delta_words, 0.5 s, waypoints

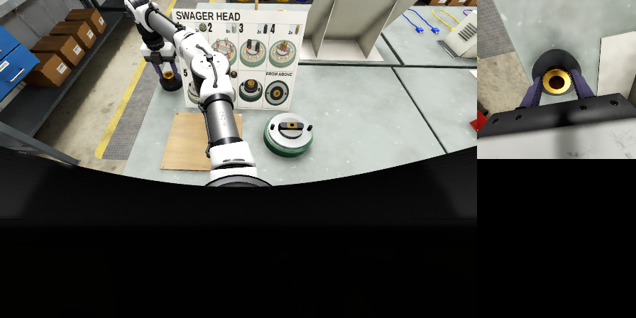R -301 450 635, 0 100 0, 100 0 -1, 55. Base. Head 0 63. Camera 484, 0 89 45, 100 0 0

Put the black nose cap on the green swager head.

R left 2 up 13 near 1 close 16 B500500500
